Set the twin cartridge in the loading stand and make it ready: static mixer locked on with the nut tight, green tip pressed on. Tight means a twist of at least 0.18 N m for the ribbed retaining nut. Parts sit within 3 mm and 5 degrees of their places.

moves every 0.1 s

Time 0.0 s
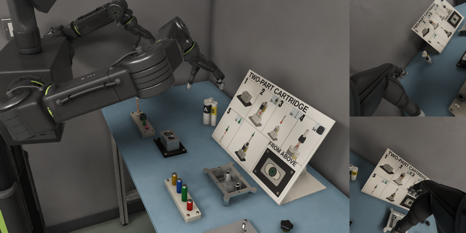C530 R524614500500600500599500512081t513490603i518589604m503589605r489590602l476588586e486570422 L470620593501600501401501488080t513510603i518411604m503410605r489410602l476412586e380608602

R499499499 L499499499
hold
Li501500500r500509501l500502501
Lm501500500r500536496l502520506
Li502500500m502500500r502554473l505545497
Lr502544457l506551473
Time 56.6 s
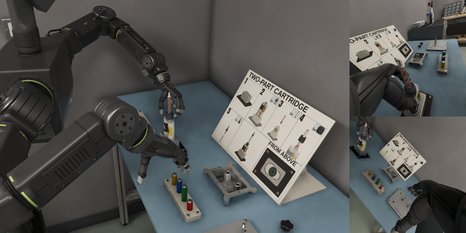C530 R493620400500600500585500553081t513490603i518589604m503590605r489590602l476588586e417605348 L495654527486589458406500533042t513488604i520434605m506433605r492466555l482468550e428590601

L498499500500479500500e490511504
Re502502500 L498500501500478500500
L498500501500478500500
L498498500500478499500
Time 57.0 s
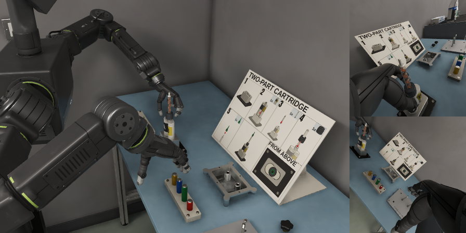C530 R493620400500600500585500553081t513490603i518589604m503590605r489590602l476588586e417605348 L495654527497589455400500507042t513488604i520434605m506433605r492466555l482468550e425593602

L498499500500479499500
L498499500500479499500
L498499500500479500500
L498500500500479500500
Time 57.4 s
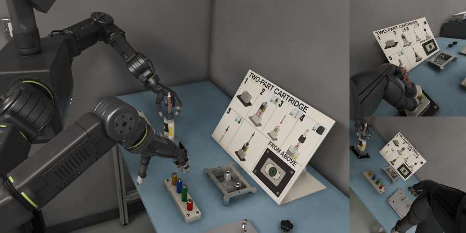C530 R493620400500600500585500553081t513490603i518589604m503590605r489590602l476588586e417605348 L495654527509590456402500481042t513488604i520434605m506433605r492466555l482468550e426596602

L498500500500479500500
L498499499500478500500
L497499499500479499500
L497499499500479499500e521501491
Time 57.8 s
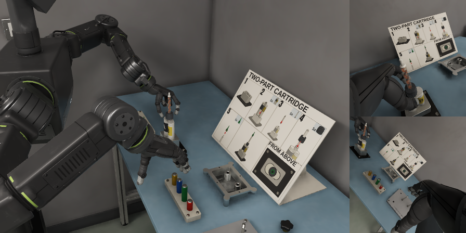C530 R493620400500600500585500553081t513490603i518589604m503590605r489590602l476588586e417605348 L495654527520589460410500456042t513488604i520434605m506433605r492466555l482468550e431598600

L497500500500479499500
L498500499500479500500e527498487
L497501496499479501500e535484481
Re502503500 L498499498500482501500e538461475
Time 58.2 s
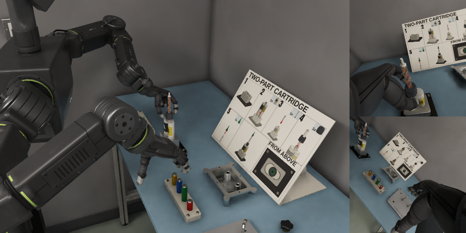C530 R493620400500600500585500553081t513490603i518589604m503590605r489590602l476588586e417604348 L494654527530589466424500435042t513488604i520434605m506433605r492466555l482468550e440597595

L499498501501488500500e528461480
L499499503
hold
hold
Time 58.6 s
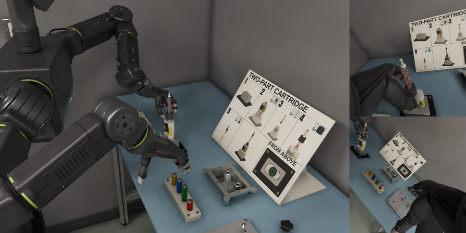C530 R493620400500600500585500553081t513490603i518589604m503590605r489590602l476588586e417604348 L494654527533589470432501427042t513488604i520434605m506433605r492466555l482468550e446587591

hold
hold
L500500500t500498500i500501500m500501500
L501501500t500495500i500505500m500504500
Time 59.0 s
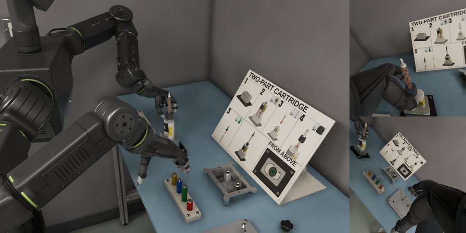C530 R493620400500600500585500553081t513490603i518589604m503590605r489590602l476588586e417604348 L495654527533589470431501427041t513487604i520434605m506434605r492466555l482468550e447587590

hold
Lt500496500i500505500m500504500
Lt500497500i500504500m500504500
Lt500497500i500504500m500504500
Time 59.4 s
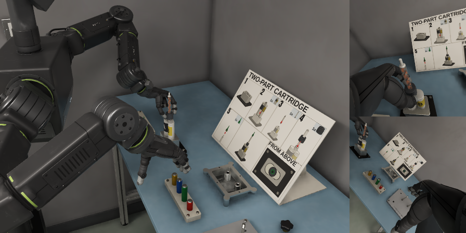C530 R493620400500600500585500553081t513490603i518589604m503590605r489590602l476588586e417604348 L495654527533589470431501427030t513483604i520441605m506439605r492466555l482468550e447587590

Lt500497500i500504500m500504500
Lt500497500i500504500m500504500
Lt500497500i500504500m500504500
Lt500497500i499500500m500504500
Lt500498500i500501500m500501500
Lt500491498i499504499m499503499r500500499l500499499
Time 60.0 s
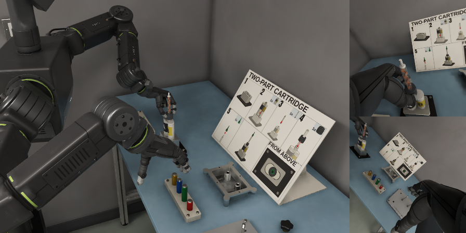C530 R493620400500600500585500553081t513490603i518589604m503590605r489590602l476588586e417604348 L495654527533589470431501427023t513479604i520444605m505444605r492466555l482467550e447587590

Lt501485496i499508498m499506497r500500497l501500498
Lt501489497i499506498m500505498l501500498
Lt501489497i499508498m500506498l501500498
Lt501488497r500500498l501500498
Lr500500498l500500498
Lt501487497m500506498r500500498l500500498
Lr500500498l500500498
Lr499500498
Lt501486497i499508498r499500498l500499498
L499499501m500507498r500499498
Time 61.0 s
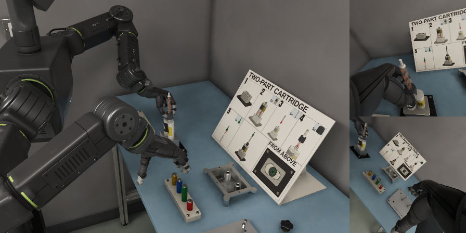C530 R493620400500600500585500553081t513490603i518589604m503590605r489590602l476588586e417604348 L495654527533589470431501427021t513479604i520445605m505444605r492466549l482467544e447587590

Lt501485496
L498500501r500499499l500499499
L498500501r499499499
hold
Lt502484495i499509497m499508497r500499499
Ll500499500
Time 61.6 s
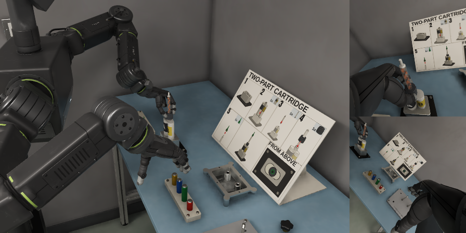C530 R493620400500600500585500553081t513490603i518589604m503590605r489590602l476588586e417604348 L495654527533589470431501427021t513478604i520445605m505445605r491464547l482465543e446587591

L500500501500504500500t502483495r500499500
L500500501500511500500
L500500502500518500500
L500500502500522500500
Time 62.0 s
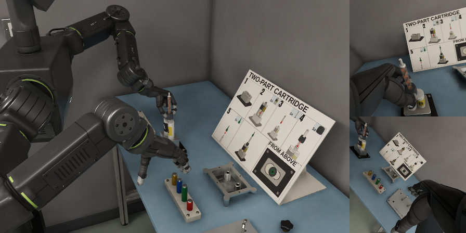C530 R493620400500600500585500553081t513490603i518589604m503590605r489590602l476588586e417604348 L495654527528590466422501438021t514478604i521445605m505445605r491464547l482464543e443587593

L500500502500523500500
L500500501499523500500
L500500501499523500500
L500500501499523500500
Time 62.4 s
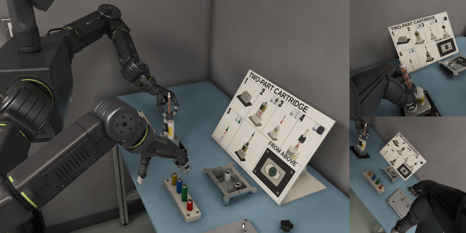C530 R493620400500600500585500553081t513490603i518589604m503590605r489590602l476588586e417604348 L495654527519590460409500459020t514478604i521445605m505445605r491464547l482464543e434588598

L500501501500523500500t499483495
L500500501500523499500
L500500501500523500500
L500500500499523500500
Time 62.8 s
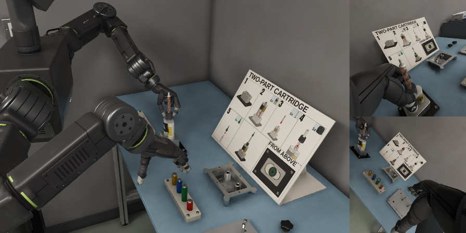C530 R493620400500600500585500553081t513490603i518589604m503590605r489590602l476588586e417604348 L495654527505590456401500489020t514478604i521445605m505445605r491464547l482464543e429586600

L500501500499523500500
L500501500499522500500
L500500501500522500500
L500500501500522500500
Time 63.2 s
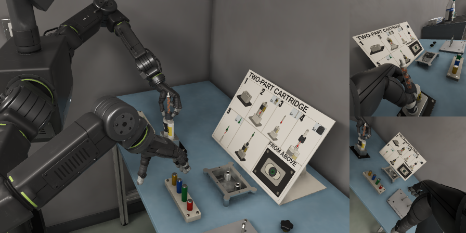C530 R493620400500600500585500553081t513490603i518589604m503590605r489590602l476588586e417604348 L495654527493589456401500517020t514478604i521445605m505445605r491464547l482464543e431580598

L501500501500522500500t498484495i498510497
L501501500500522500500
L501501500500523500500
L500501499499524500500
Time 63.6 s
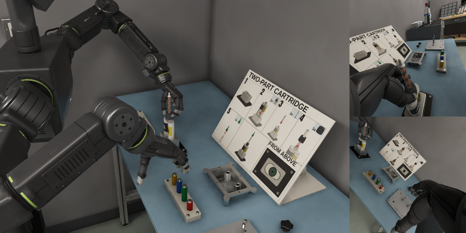C530 R493620400500600500585500553081t513490603i518589604m503590605r489590602l476588586e417604348 L496654527483590459408500539020t513478604i521445605m505445605r491464547l482464543e432582598

L499500499499524500500
L499501499499523500500
L499501499500523500500
L499501499500523500500
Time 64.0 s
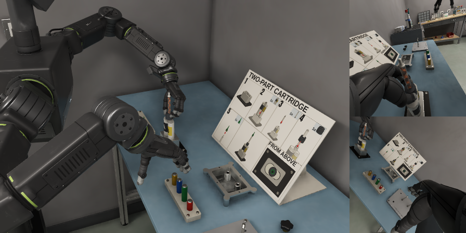C530 R493620400500600500585500553081t513490603i518589604m503590605r489590602l476588586e417604348 L496654527471590466425500566020t513478604i521445605m505445605r491464547l482464543e435590598

L499500499500523500500
L499501499499523501500
L499501499499523501500
L499501499500523500500
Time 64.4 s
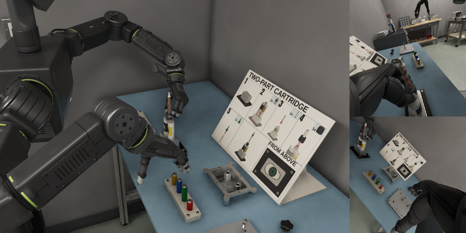C530 R493620400500600500585500553081t513490603i518589604m503590605r489590602l476588586e417604348 L496654527463589475446501584020t513478604i521445605m505445605r491464547l482464543e441593595

L499500498500523500500
L499500498500524500500
L498501498500523501500
L498501498500523501500
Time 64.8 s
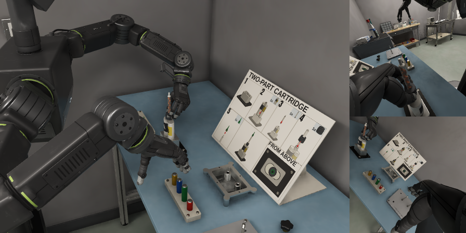C530 R493620400500600500585500553081t513490603i518589604m503590605r489590602l476588586e417604348 L496654527457589486471501596020t512478604i521445605m505445605r491464547l482464543e448595590

L498500498500523500500
L498500498500523500500
L498501498500523500500
L498501498500524501500
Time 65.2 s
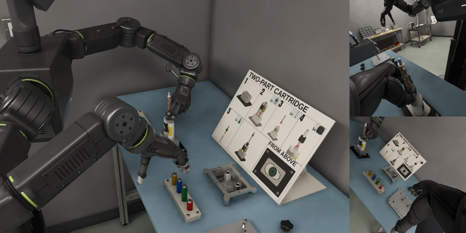C530 R493620400500600500585500553081t513490603i518589604m503590605r489590602l476588586e417604348 L496654526455590498498501600020t512478604i521446605m505445605r491464547l482464543e454596584

L498500498500524501500
L498500498500524500500
L498500498501523500500
L497501498501523500500
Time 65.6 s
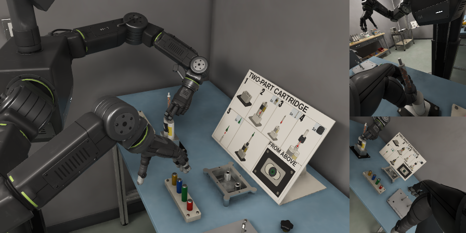C530 R493620400500600500585500553081t513490603i518589604m503590605r489590602l476588586e417604348 L496654526456589509523501597020t512479604i520446605m505445604r491464547l482464543e462591576

L498500499501519500500
hold
Lt501483495i498508498m501506498
hold
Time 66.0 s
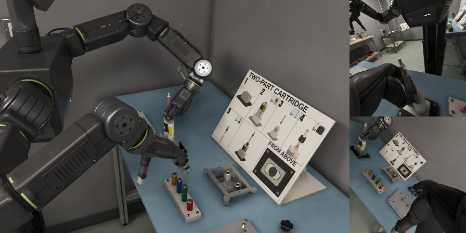C530 R493620400500600500585500553081t513490603i518589604m503590605r489590602l476588586e417605348 L496654526459589517539501592020t512479604i520446605m505445604r491464547l482464543e467580565

hold
hold
Lt501488497i499506498m500504499e504489486
Lt500496500i500502500m500501500
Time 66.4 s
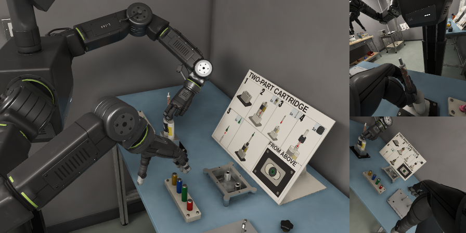C530 R493620400500600500585500553081t513490603i518589604m503590605r489590602l476588586e417605348 L496654526458589517539501592021t513479604i520446605m505445605r491464547l482464543e468579564

Lt500501500i500499500m500499500
Lt500501500i500499500m500499500
Lt500501500i500498500m500498500
Lt500502500i500497500m500497500
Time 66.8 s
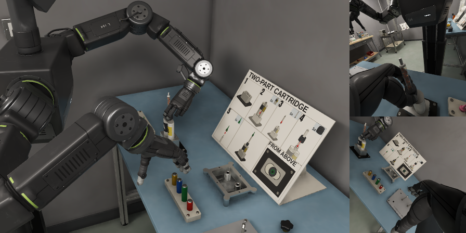C530 R493620400500600500585500553081t513490603i518589604m503590605r489590602l476588586e417605348 L496654526458589517539501592025t513481604i521444605m505443605r491464547l482464543e468577562

Lt500506500i500492500m500493500r500500501l500500501
Lt500507500i499492500m500492500r500502503l500501503
Lt500504500r500503504l501502505
Lr500500504l500501503
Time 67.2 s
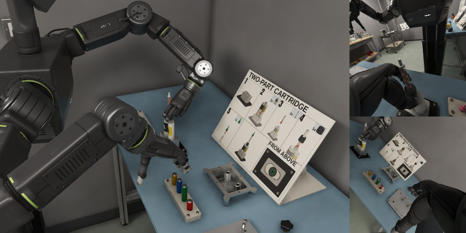C530 R493620400500600500585500553081t513490603i518589604m503590605r489590602l476588586e417605348 L496654526458589517539501592039t512487604i520436605m505435605r492466551l482466547e468577562

Li500499500r500500503l501502503
Ll501501502
L499500501500499500500r500500502l501501502
L499499501500492500500r500500502
L499499502500485500500l500500501e491506519
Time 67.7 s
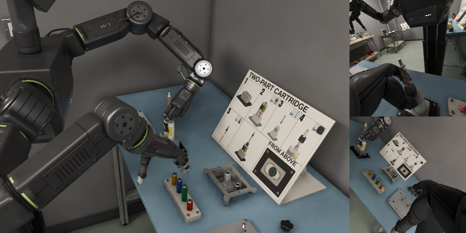C530 R493620400500600500585500553081t513490603i518589604m503590605r489590602l476588586e417605348 L496655526458589516537501593040t512487604i520435605m505435605r492466554l482467549e468577562

L499499503500480500500r500500501
L499500503500479500500e485509528
L500499503500478500500r500501501
L499500502499478500500e483509527
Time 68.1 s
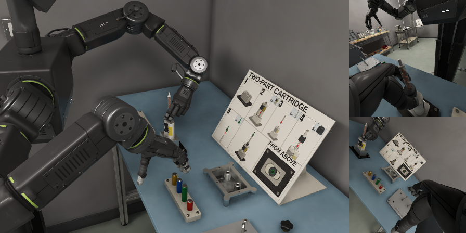C530 R493620400500600500585500553081t513490603i518589604m503590605r489590602l476588586e417605348 L496654526455589506513500599040t513487604i520435605m505435605r492466555l482467550e463579571

L499500502499478500500e482510527
L499500502500479500500e480510526
L499499503500479499500
L499499502500478499500e479508523
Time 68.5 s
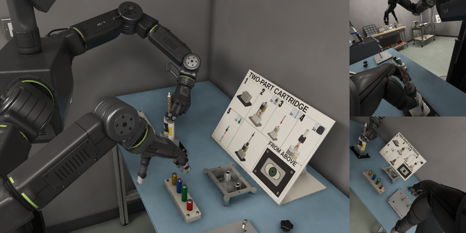C530 R493620400500600500585500553081t513490603i518589604m503590605r489590602l476588586e417605348 L496655526455589494486500599040t513487604i520435605m505435605r492467555l482467550e456582580

L499498502499478500500
L499499502499478500500e479510522
L499499502500479500500e479509520
L499500502500479500500
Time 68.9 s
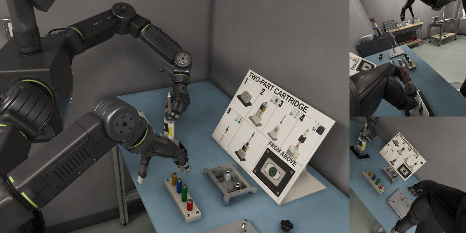C530 R493620400500600500585500553081t513490603i518589604m503590605r489590602l476588586e417604348 L496654527459589482460500592040t513487604i520435605m505435605r492467555l482467550e449584588

L498500502500479500500e478508517
L498499502499478499500
L498499502499478499500e477507515
L498499502500478499500e479505513
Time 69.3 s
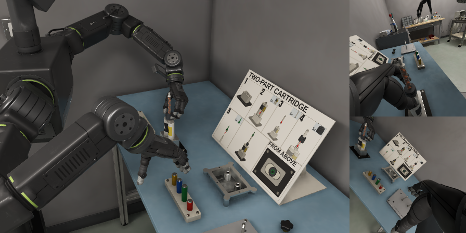C530 R493620400500600500585500553081t513490603i518589604m503590605r489590602l476588586e417605348 L496654527465589471437501578040t513487604i520435605m505435605r492467555l482467550e441586594

L498500502500479500500
L498499502500479500500e483501509
L498500502500479500500
L498499501500478500500e486497506
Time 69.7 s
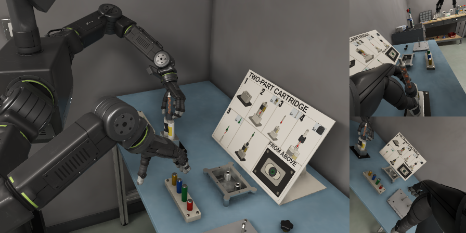C530 R493620400500600500585500553081t513490603i518589604m503590605r489590602l476588586e417605348 L496654527474589464419500559040t513487604i520435605m505435605r492467555l482467550e435587597

L498499501500478500500e489494504
L497499500500479500500e491491502
L497499500500479500500e494489501
L497499500500479500500
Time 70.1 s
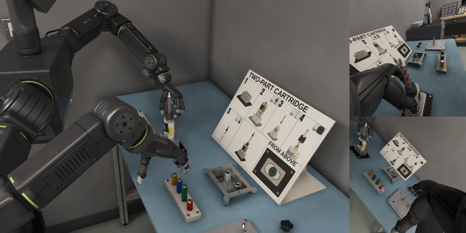C530 R493620400500600500585500553081t513490603i518589604m503590605r489590602l476588586e417605348 L496654528484590459407500536040t513487604i520435605m505435605r492467555l482467550e431584599

L497499500499479500500e491506505
L497500500499479500500
L498500501500478500500e487527508
Re501499500 L499499502500477499500
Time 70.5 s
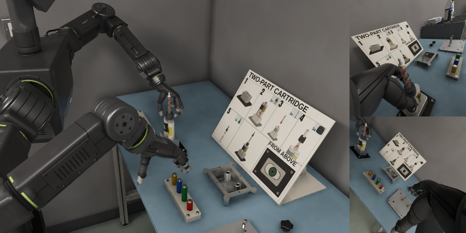C530 R493620400500600500585500553081t513490603i518589604m503590605r489590602l476588586e417605348 L495654527495589455401500511040t513487604i520435605m505435605r492467555l482467550e427588601

L499499501500477499500
L499498501500478499500
L498500500500478500500
L498500500500478500500
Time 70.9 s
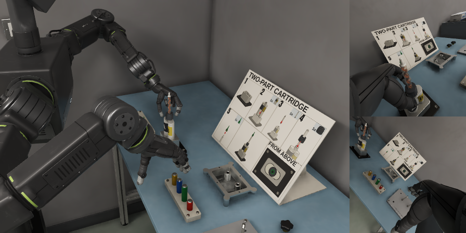C530 R493620400500600500585500553081t513490603i518589604m503590605r489590602l476588586e417605348 L495654528507589456401500484040t513487604i520435605m505435605r492467555l482467550e426593601

L497500499500478500500
L498499499500479499500
L498499500500479499500
L498499500500479499500
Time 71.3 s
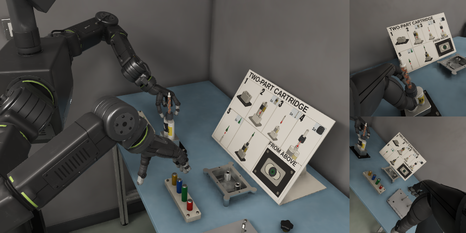C530 R493620400500600500585500553081t513490603i518589604m503590605r489590602l476588586e417605348 L495654527519589459409501458040t513487604i520435605m505435605r492467555l482467550e431595600

L497500499500478500500e525498489
L497500499500478500500
L498500498500479500500e531492483
Re502503500 L498500498500481500500e533478478
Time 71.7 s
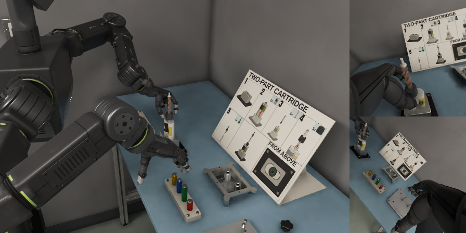C530 R493620400500600500585500553081t513490603i518589604m503590605r489590602l476588586e417604348 L495654527529589466423500436040t513487604i520435605m505435605r492467555l482467550e440595595

L499500500501487500500
L499500501501493500500e514484489
hold
L498499501
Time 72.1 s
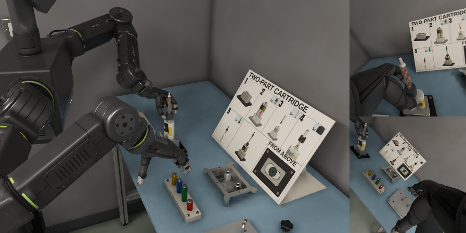C530 R493620400500600500585500553081t513490603i518589604m503590605r489590602l476588586e417605348 L495654527534589469432501427040t513487604i520435605m505435605r492467555l482467550e446589591

hold
Lt500496500i500503500m500503501
Li500502500m500501500
Lt501490499i500505499m500504499r500499498l500500499
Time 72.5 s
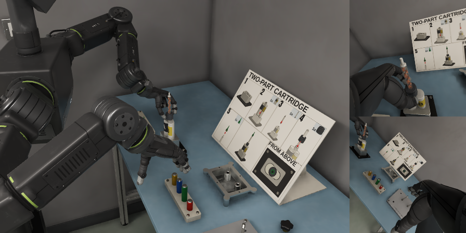C530 R493620400500600500585500553081t513490603i518589604m503590605r489590602l476588586e417605348 L495654527533589470432501427035t513485604i520437605m505436605r492467555l482467550e446589591

Lt500499500i500501500m500501500r500499500l500499500
Lt500494499i500504499m500504499r500500499l500500499
Lt500490498i499506499m500506499r500500498l500500498
Lt501484496i499509498m500509498
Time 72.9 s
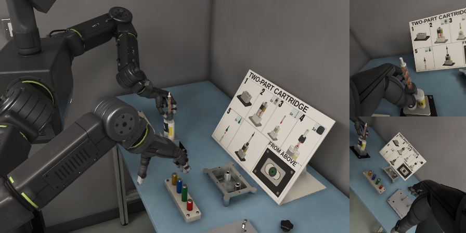C530 R493620400500600500585500553081t513490603i518589604m503590605r489590602l476588586e417605348 L495654527533589470431501427025t513478604i520441605m505441604r492466554l482467549e446589591

Lr500500498l501500498
Lt501486496i499508498m500506498r500500498l501499498
Li499509498m499506498r500500498
Lt501492498i500506499m499504499r500500498l500500498
Lr500500498l500500498
Lr500500498
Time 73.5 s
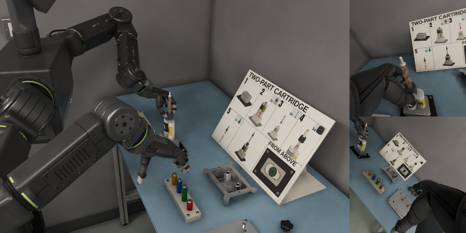C530 R493620400500600500585500553081t513490603i518589604m503590605r489590602l476588586e417605348 L495654527533589470431501427022t513477604i520443605m505443604r492466549l482466545e446589591

Lt501490498i499506499r500499498l500499498
L499500501500502500500
L500500501500508500500
L500500501500516500500
L500501501500521500500t501489497i499507499m500504499r500499499l500499499
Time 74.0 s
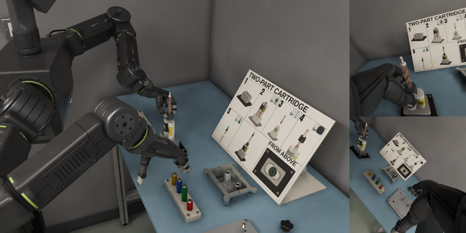C530 R493620400500600500585500553081t513490603i518589604m503590605r489590602l476588586e417605348 L495654527530589467426501433021t513477604i520443605m505443604r492465548l482466543e443589593

L500500502500522500500t501487496m500505499
L500500502500523500500t501485496i499509498m500506499
L501500501500523500500t501484495
L501500501499523500500t500483495i499510497m500507498
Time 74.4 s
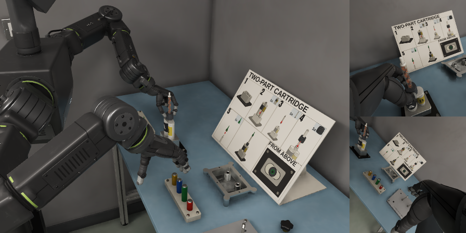C530 R493620400500600500585500553081t513490603i518589604m503590605r489590602l476588586e417605348 L495654527520590460410501456021t514477604i520443605m505444604r492464547l482465542e434589598

L501501501499522500500
L501500501499522500500
L500500500500523500500
L501500500500523500500
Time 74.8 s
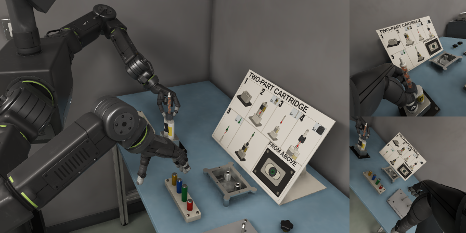C530 R493620400500600500585500553081t513490603i518589604m503590605r489590602l476588586e417605348 L495654528508589456401500483021t513477604i520444605m505444604r492464547l482465542e429588600

L500501500500523500500
L500501499499522500500t501486496i499508498m500505499
L500500499500522500500t501484495i499509498m500506498
L500500499500522500500t501483495
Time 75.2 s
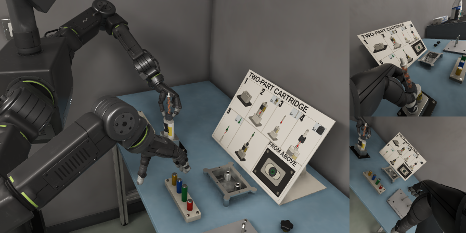C530 R493620400500600500585500553081t513490603i518589604m503590605r489590602l476588586e417605348 L495654527497589455400500507021t513477604i520444605m505444604r492464547l482465542e429582599

L501500500500522500500
L501501500500522500500
L501501499500523500500
L500501498500523500500
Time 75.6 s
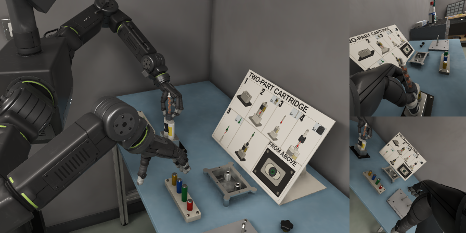C530 R493620400500600500585500553081t513490603i518589604m503590605r489590602l476588586e417605348 L496654528484590459407501537020t513477604i520444605m505444604r492464547l482465542e432581598

L499501498499524500500
L499501498499523501500
L499501498499523501500
L499501497500523501500
